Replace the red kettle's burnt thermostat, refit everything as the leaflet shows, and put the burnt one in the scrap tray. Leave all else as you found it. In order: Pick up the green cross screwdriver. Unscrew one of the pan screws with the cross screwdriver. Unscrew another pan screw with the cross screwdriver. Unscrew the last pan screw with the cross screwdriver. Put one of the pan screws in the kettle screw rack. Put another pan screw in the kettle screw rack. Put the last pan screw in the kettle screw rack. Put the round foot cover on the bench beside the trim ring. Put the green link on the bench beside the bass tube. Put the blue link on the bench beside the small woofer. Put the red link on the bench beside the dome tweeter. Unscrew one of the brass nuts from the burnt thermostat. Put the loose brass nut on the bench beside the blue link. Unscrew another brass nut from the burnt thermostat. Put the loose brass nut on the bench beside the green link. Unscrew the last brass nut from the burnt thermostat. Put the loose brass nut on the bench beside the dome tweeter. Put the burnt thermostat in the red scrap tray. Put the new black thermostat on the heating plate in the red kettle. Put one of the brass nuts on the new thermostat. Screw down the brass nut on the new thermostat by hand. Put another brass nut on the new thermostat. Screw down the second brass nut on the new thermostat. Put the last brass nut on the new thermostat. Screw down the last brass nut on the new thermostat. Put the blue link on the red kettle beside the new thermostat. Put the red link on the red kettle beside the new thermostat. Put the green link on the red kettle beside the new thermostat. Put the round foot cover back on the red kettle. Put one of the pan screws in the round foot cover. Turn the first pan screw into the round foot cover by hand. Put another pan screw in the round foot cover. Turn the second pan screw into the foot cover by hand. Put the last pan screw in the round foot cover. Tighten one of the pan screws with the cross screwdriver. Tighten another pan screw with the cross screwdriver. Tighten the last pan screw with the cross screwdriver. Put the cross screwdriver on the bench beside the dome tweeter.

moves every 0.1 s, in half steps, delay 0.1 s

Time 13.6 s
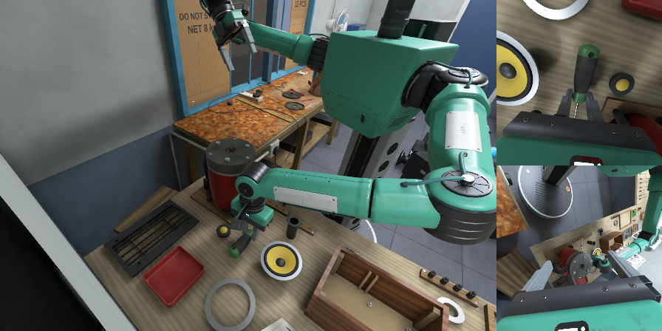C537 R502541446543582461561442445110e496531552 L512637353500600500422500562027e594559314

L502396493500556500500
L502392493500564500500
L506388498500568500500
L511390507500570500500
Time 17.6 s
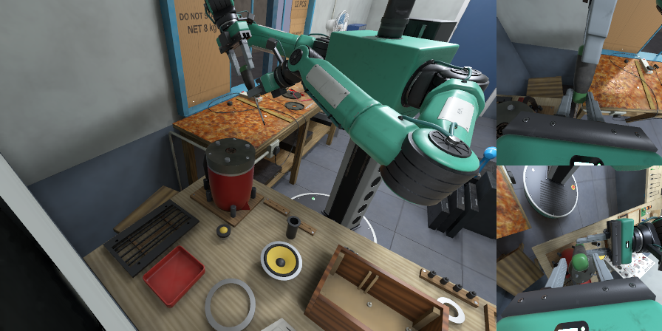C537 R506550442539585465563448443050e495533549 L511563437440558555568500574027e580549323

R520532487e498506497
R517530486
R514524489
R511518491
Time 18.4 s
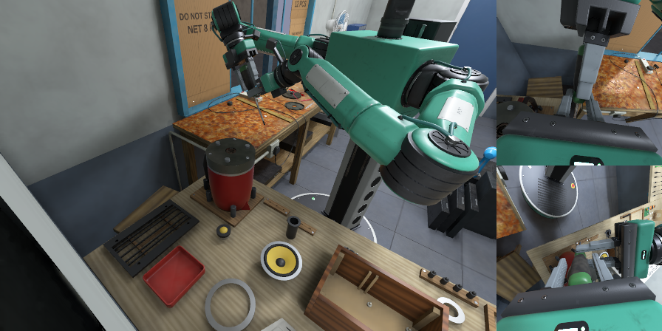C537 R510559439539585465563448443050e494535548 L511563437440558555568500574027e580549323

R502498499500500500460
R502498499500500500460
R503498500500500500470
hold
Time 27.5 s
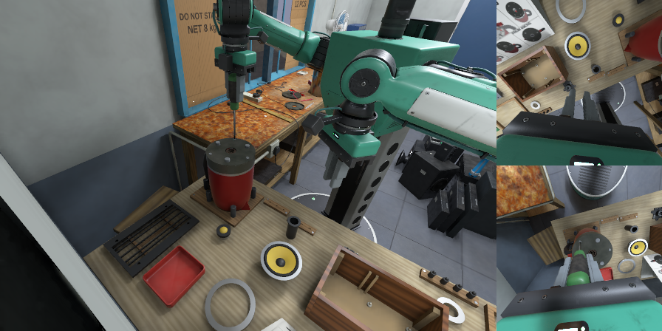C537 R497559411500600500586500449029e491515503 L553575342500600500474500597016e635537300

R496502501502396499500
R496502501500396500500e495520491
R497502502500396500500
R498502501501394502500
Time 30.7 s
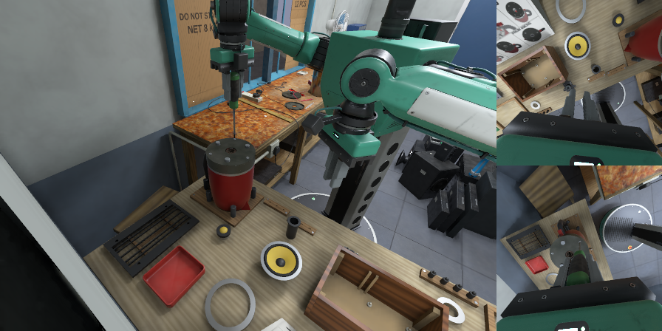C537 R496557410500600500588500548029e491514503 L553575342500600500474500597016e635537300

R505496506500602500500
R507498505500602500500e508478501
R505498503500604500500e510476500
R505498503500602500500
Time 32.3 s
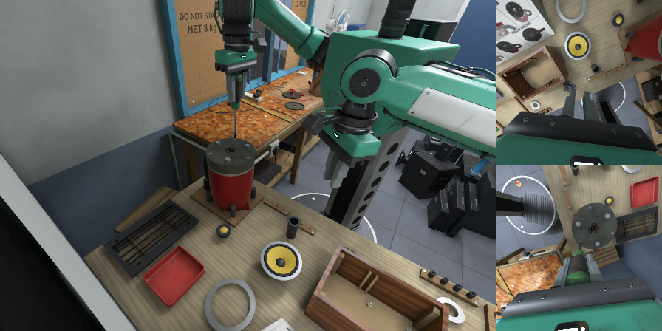C537 R499558409500600500432500427029e500494502 L553576341500600500474500597016e635537300

R501508504
hold
hold
R501506504
hold
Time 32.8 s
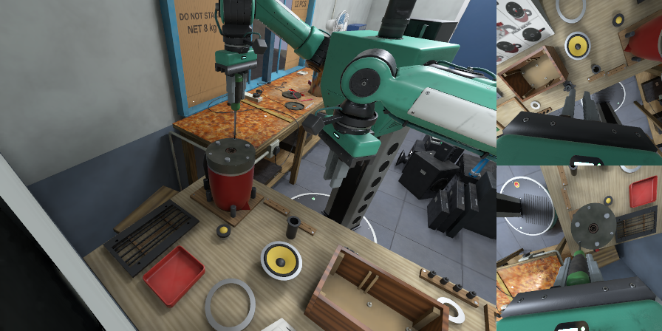C537 R499558409499600500432499427029e500494502 L553576342500600500474500597016e635537300

R501506504502492499500
R502506506502456499500e492514499
R501506507502418499500
R501506507502400499500
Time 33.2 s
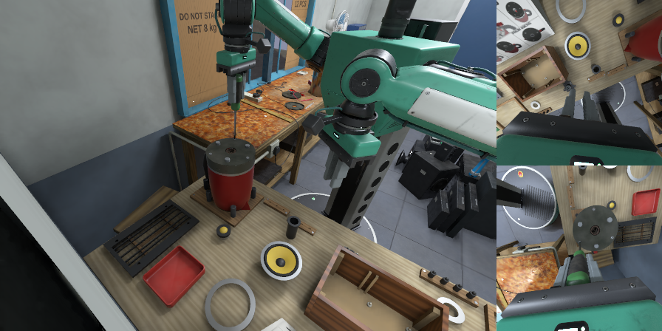C537 R499558409499600500458500409029e499496503 L553576342500600500474500597016e635537300

R499506508502396499500e481534502
R496504508502394499500
R495504507502396499500e484532500
R495504507502396499500e486530498
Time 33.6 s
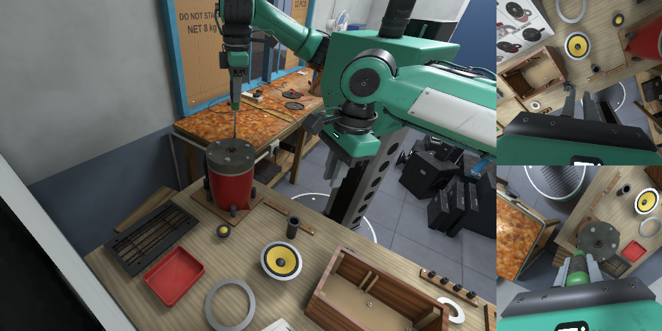C537 R498558410500600500535500406029e495503503 L553576342500600500474500597016e635537300

R495506507500396500500e487530500
R495504507500394500500e486532498
R495504504500394500500e488530497
R495504504501396502500
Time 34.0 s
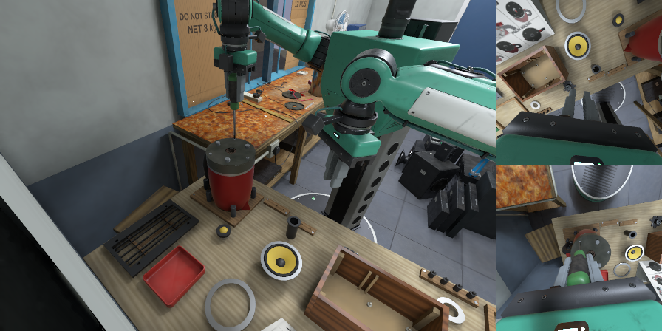C537 R497558411500600500591500458029e493508504 L553575342500600500474500597016e635536300

R496506501501396502500
R496504501501394502500e491526492
R497504500500396500500
R498504501500394500500e494522492
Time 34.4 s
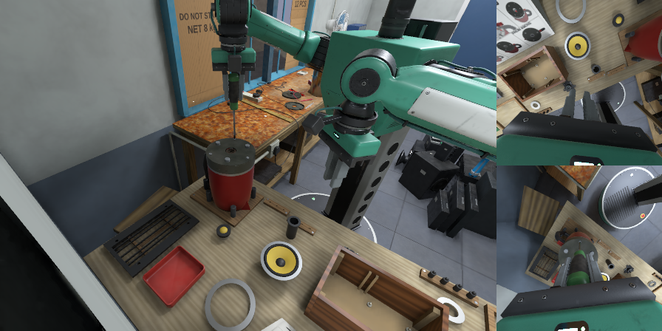C537 R497558410500600500594500534029e491513503 L553575342500600500474500597016e635536300

R499504498498394501500
R500504500500396500500
R499506498500394500500e494522489
R502506499500396500500
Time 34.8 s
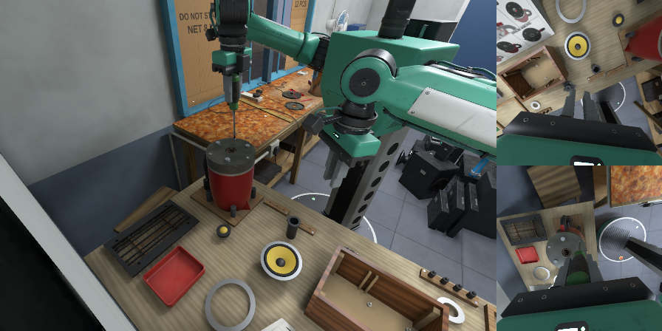C537 R496558409500600500542500591029e490517501 L553575342500600500474500597016e635537300

R503506498500396500500
R502506499500394500500e495520491
R503504500499394498500
R504504502499396498500
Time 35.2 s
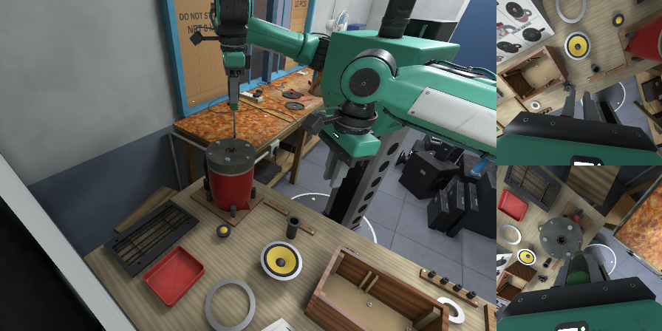C537 R497558408500600500465500594029e489521500 L553576342500600500474500597016e635536300

R504504502500402500500e496520495
R504498502500438500500
R502494503500478500500
R502492503
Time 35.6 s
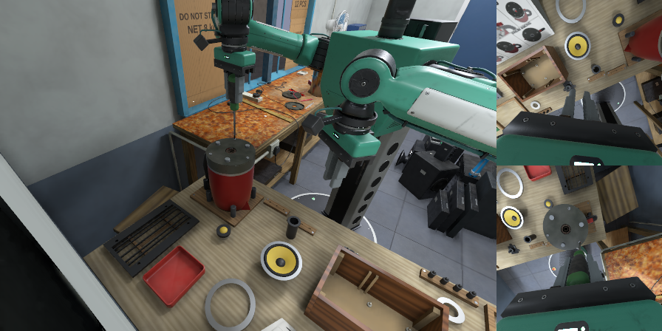C537 R497558408500600500427500568029e489523499 L553576341500600500474500597016e635537300

R502490503500506500500
R500494503500544500500
R498498504500582500500e502488503
R497498505500600500500
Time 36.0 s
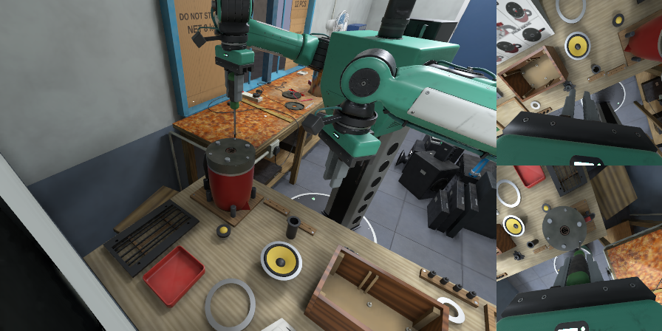C537 R497557408500600500452500588029e489521499 L553575342500600500474500597016e635536300

R497498505498602501500e504484505
R498498504498604501500
R501498507500602500500e505482503
R501498507500602500500
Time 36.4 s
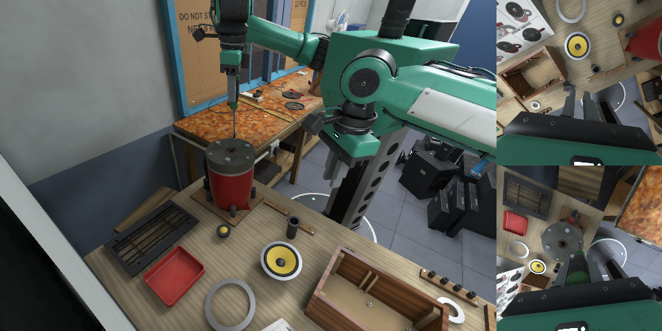C537 R496558409500600500528500596029e490517501 L553576342500600500474500597016e635537300

R501496507500602500500
R501498507500604500500e505482506
R502498509500604500500
R503498507500602500500
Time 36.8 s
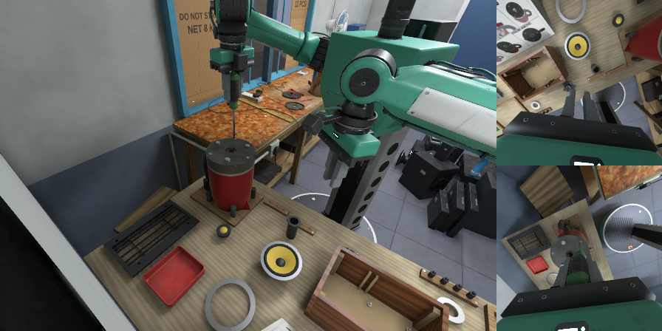C537 R496557410500600500588500548029e491513502 L553575342500600500474500597016e635537300

R503498507500602500500e507480505
R504498505500602500500e509474505
R505496503500602500500
R505498503498602501500
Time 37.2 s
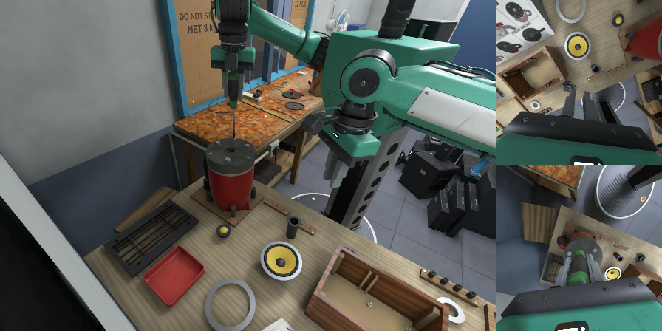C537 R497557410500600501596500472029e493508503 L553576342500600500474500597016e635537300

R505500503498604501500e510476500
R507498502500604500500
R507498502500604500500
R504498499498602501500e512476496
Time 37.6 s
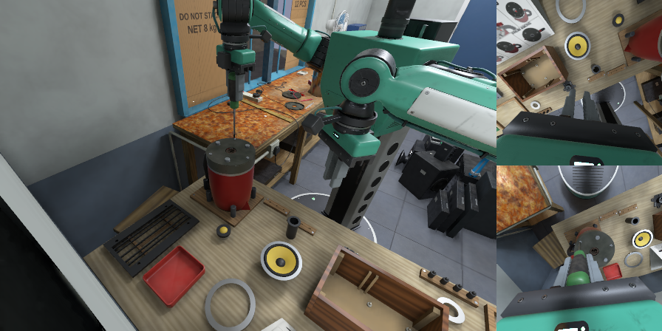C537 R498558410500600501548501412029e495503503 L553576342500600500474500597016e635537300

R504498499498602501500
R506496501498602501500e515472496
R504498502499604498500
R502498499499604498500e517472492
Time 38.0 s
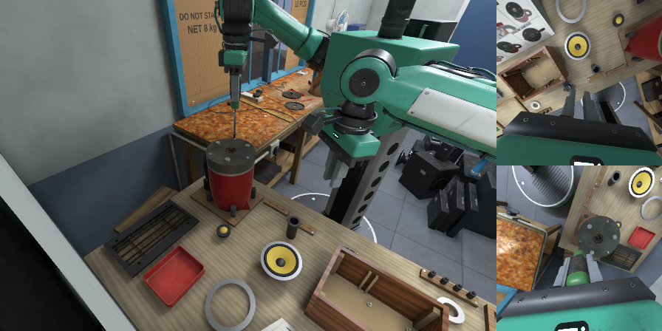C537 R499558410500600500472500404029e498497503 L553575342500600500474500597016e635537300

R500498497500596500500
R500500500501560502500
R501506502498520501500
R501506504
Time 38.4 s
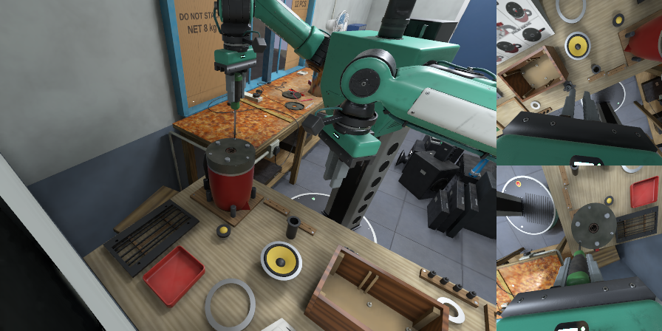C537 R499558409500600500432500427029e501493502 L553576341500600500474500597016e635537300

R501506504
hold
hold
R500506503
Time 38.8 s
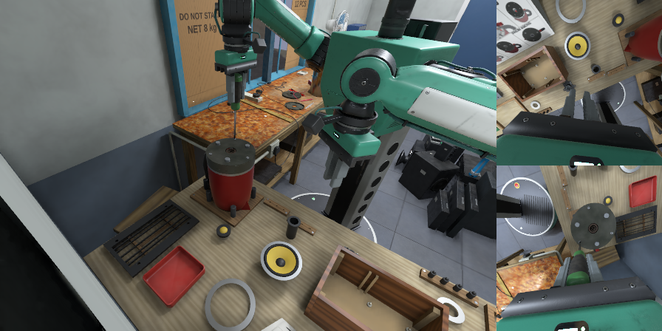C537 R499558409500600500432499427029e501493502 L553576342500600500474500597016e635537300

hold
R501506504500492500500
R502506506500456500500
R501506507502416499500e484528500
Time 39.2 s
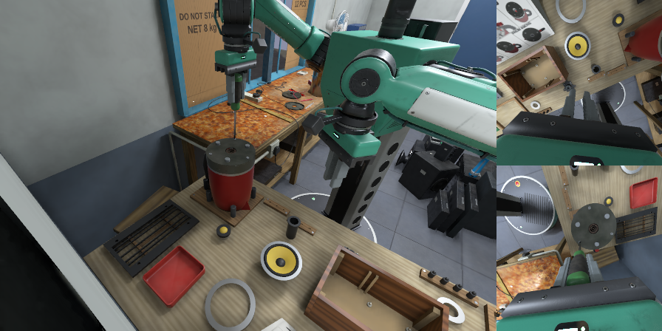C537 R499558409499600500442499418029e500495502 L553576342500600500474500597016e635537300

R499506508502398499500
R499506508502394499500
R497506510500394500500e481532502
R496506508500396500500e484528500
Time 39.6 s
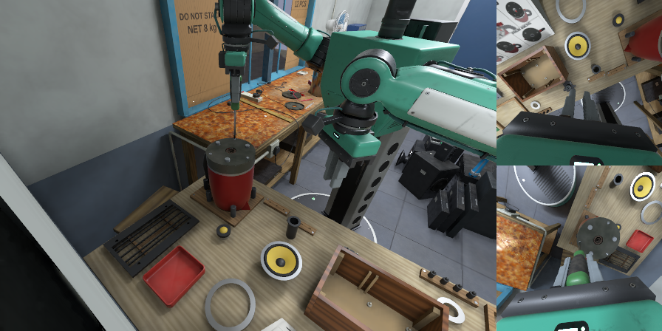C537 R499558410500600500516500401029e496501504 L553575342500600500474500597016e635537300

R497506505501396502500e485532497
R497506505503396500500
R495506507502396499500e488530497
R495506507500394500500e489528499
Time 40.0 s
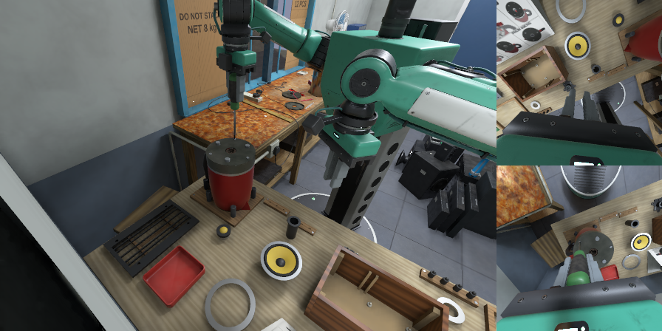C537 R498558410500600500581500441029e494506504 L553576341500600500474500597016e635537300

R497506505500394500500e489528496
R497506502501396502500
R496506501501396502500
R497506500501394502500e491528492
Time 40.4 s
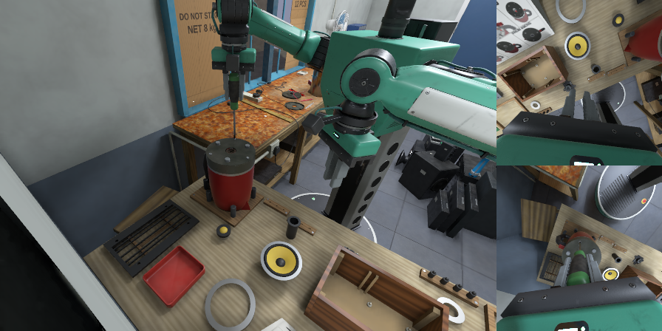C537 R497558410500600500599500515029e492512503 L553575342500600500474500597016e635537300

R497506500500394500500
R499506498500394500500e494522489
R499506498500394500500
R502506499500396500500
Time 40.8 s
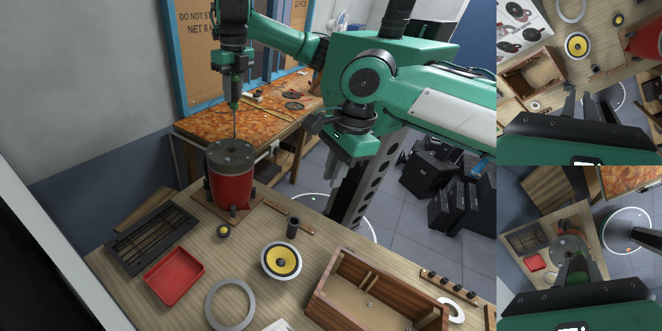C537 R496558410500600500559500581029e490516502 L553576342500600500474500597016e635537300

R502506499500396500500e494522492
R502506499500394500500
R502506499500394500500
R502506499499394498500e495522491
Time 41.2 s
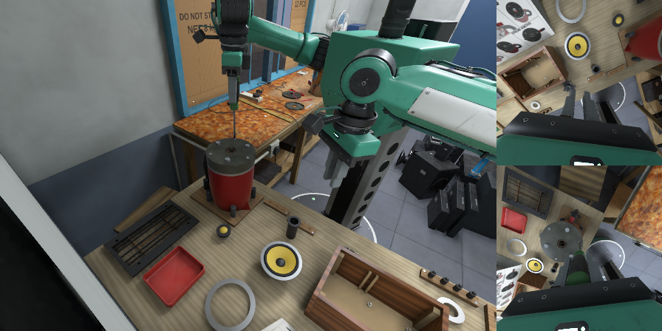C537 R497558409499600500484499599029e489520500 L553575342500600500474500597016e635537300

R503506500499396498500
R504506499500402500500
R503500500500438500500
R501494502e500500497
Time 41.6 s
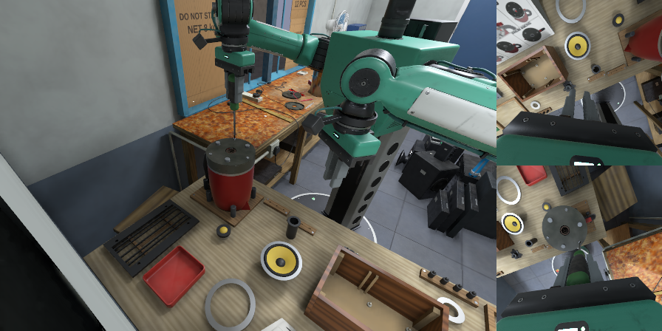C537 R497558408499600501428499569029e489523498 L553576342500600500474500597016e635537300

R501492502e501494502
R502490503498506501500
R501494504498542501500
R497496505500582500500e502490503
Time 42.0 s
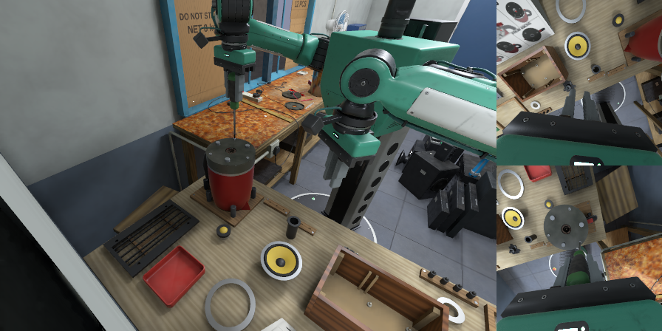C537 R497557408499600500437500578029e489521499 L553575342500600500474500597016e635537300

R495498507500600500500
R498496507500602500500e504484505
R499498508500602500500
R499498508500604500500e503484507
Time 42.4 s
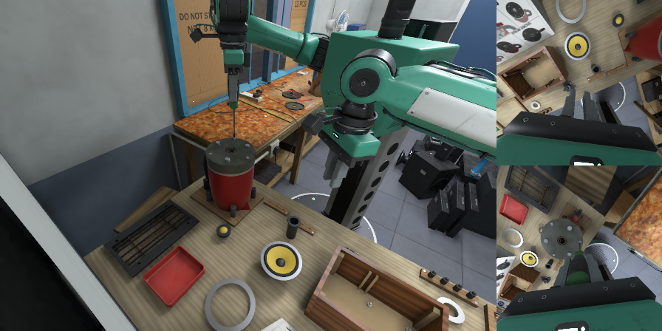C537 R496557409500600500508500600029e490518500 L553575342500600500474500597016e635537300

R501498507500604500500
R503496507498602501500e505482506
R502500509500602500500e506482508
R501498507500604500500e507482505
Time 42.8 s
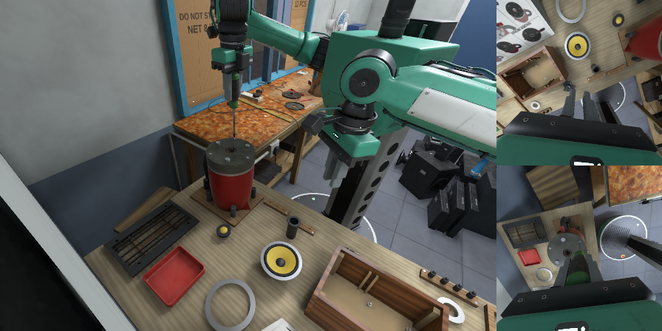C537 R496557410500600500576500565029e491514502 L553576342500600500474500597016e635537300

R503498507500604500500
R505498506498602501500e505482503
R507500505500604500500e508478504
R507498505500602500500e508478501
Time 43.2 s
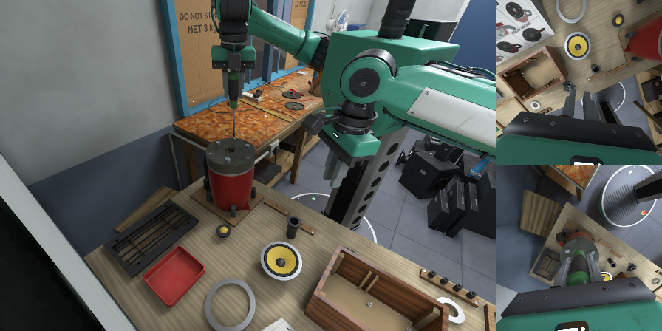C537 R497557411500600501600500491029e493509504 L553576342500600500474500597016e635537300

R507498502500602500500e508478501
R506498501500602500500
R506498501498602501500
R504498502498604501500e512476498
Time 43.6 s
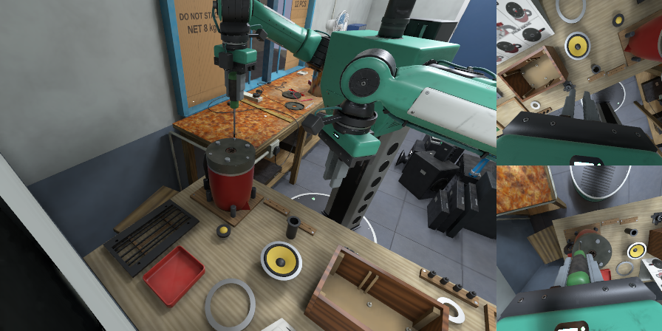C537 R498557411500600501565501424029e495504504 L553576342500600500474500597016e635536300

R504498502497604500500
R504498502500602500500e513474494
R503498500500604500500
R503496498500604500500e517472492
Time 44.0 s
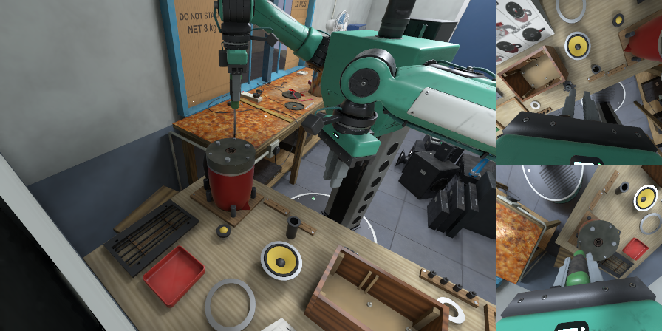C537 R499557410500600500491500400029e498498504 L553575342500600500474500597016e635536300

R503496498500604500500
R502498499500594500500e518472491
R501502502498558501500
R501504502498520501500
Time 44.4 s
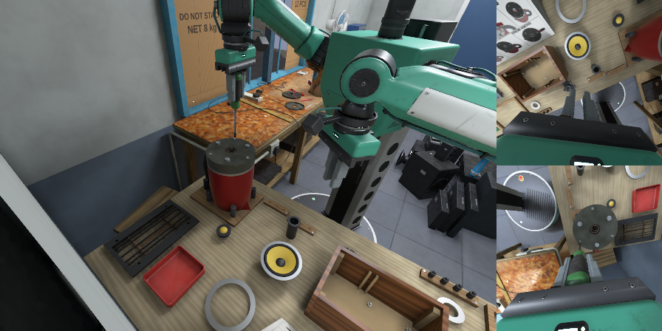C537 R499558409500600500433500426029e502492502 L553576341500600500474500597016e635537300

R500506503
R500508503
hold
hold
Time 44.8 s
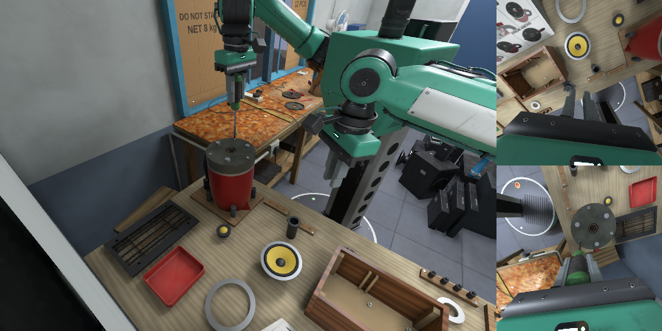C537 R499558409500600499432499427029e501492502 L553575342500600500474500597016e635537300

R502506506502456499500
R502506509502412499500
R500506510502398499500e480534503
R499506508502396499500e483532501
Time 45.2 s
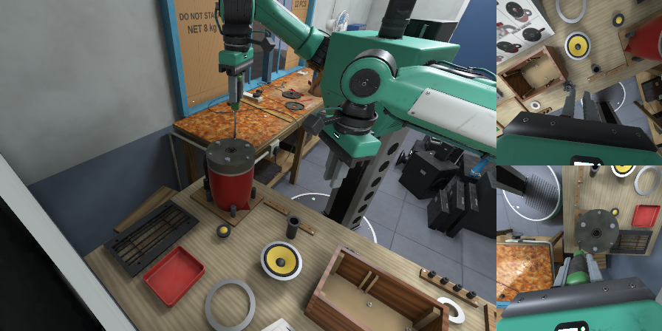C537 R499558410500600500477499403029e499497503 L553576341500600500474500597016e635537300

R498506507502396499500
R497506505503396500500e483534498
R497506505500394500500
R497506505500394500500e486530498
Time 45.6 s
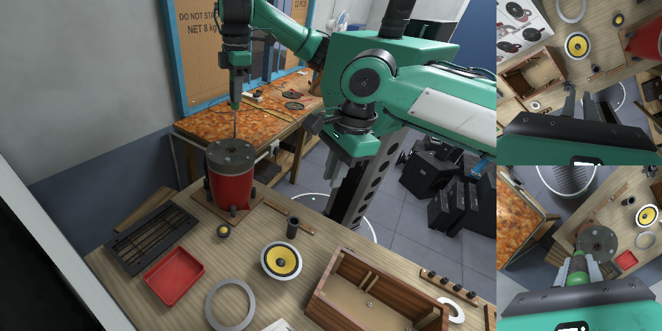C537 R498558410500600500553500415029e495503504 L553575342500600500474500597016e635537300

R495506504500396500500
R495506504500396500500
R494506502500396500500e489528496
R496506501500394500500
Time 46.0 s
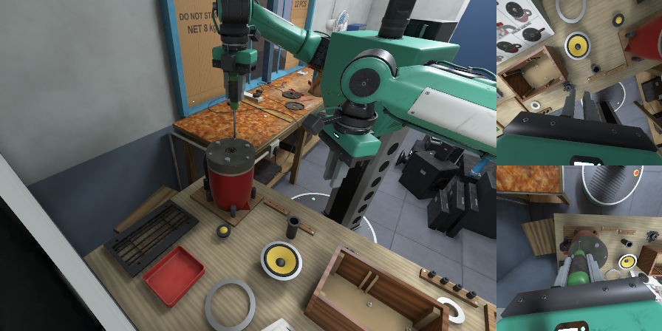C537 R497558410500600500597500476029e493509503 L553576342500600500474500597016e635537300

R497504500498394501500
R497504500498396501500e491526495
R497504500500394500500
R500504500498394501500e492524493
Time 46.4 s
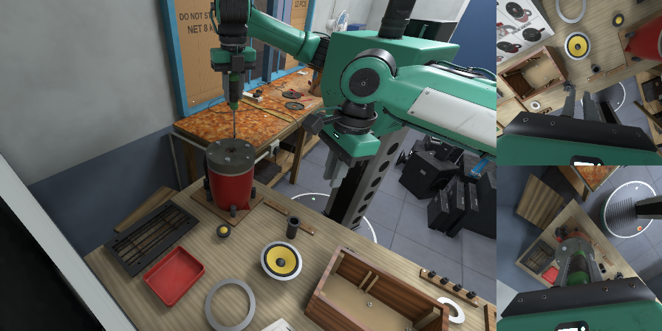C537 R497558410500600501585500553029e491514502 L553575342500600500474500597016e635537300

R499504498498396501500
R500504497500396500500e494522489
R500502497500396500500
R502502499499396498500e495520494
